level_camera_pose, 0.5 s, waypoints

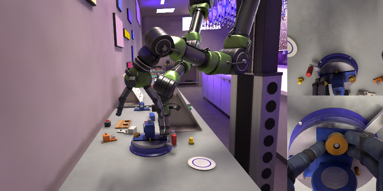R 73 344 926, 0 100 1, 13 1 -99, 26, tips 0 -21 144, 12 21 146, -12 23 147. L -21 182 683, 0 100 0, -96 0 28, 126, tips 0 75 145, 12 -74 147, -12 -74 147. Base. Camera 415, -1 18 98, 100 4 0
R518586482500600501513501401026t500500500i500500500m500500500 L495546421500600500404500528126t500500500i500500500m500500500 B500500500

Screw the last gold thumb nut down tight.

R518586482500600501536501407023t500501500i500495499 L495545421500600500404500528126
